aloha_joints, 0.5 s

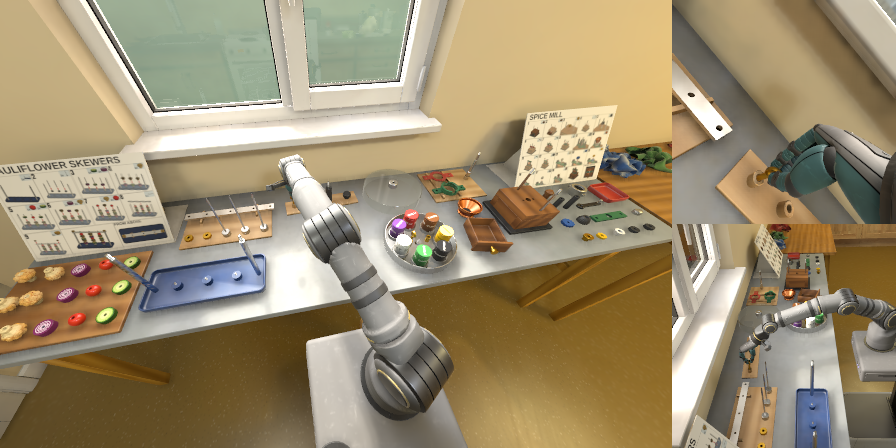R joints -29 53 -24 58 14 36 8, 670 173 73, 0 0 -100, 100 6 0, 3, tips 13 30 104, 18 46 106, 3 46 105. Torso joints 446. Base. Camera 16 143 635, 64 -13 -75, -20 -98 0
[-0.513, 0.917, -0.418, 1.014, 0.252, 0.631, 0.145, 0.04, 0.013, 0.030, 0.104, 0.018, 0.046, 0.106, 0.003, 0.046, 0.105, 0.446, 0.000, 0.000, 0.000]

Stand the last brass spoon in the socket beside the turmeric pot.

[-0.468, 0.786, -0.378, 1.074, 0.255, 0.683, 0.027, 0.00, 0.014, 0.038, 0.102, 0.017, 0.039, 0.104, 0.004, 0.046, 0.105, 0.446, 0.000, 0.000, 0.000]
